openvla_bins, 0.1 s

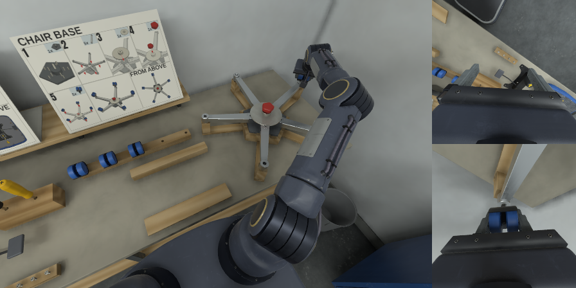R 410 -316 924, 20 2 98, -94 -28 20, 49. L -492 259 336, 0 57 82, -58 67 -46, 110. Base. Camera 1507, 0 -57 -82

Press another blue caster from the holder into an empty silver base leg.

128 128 128 128 128 128 92 128 128 128 128 128 128 255 128 128 128
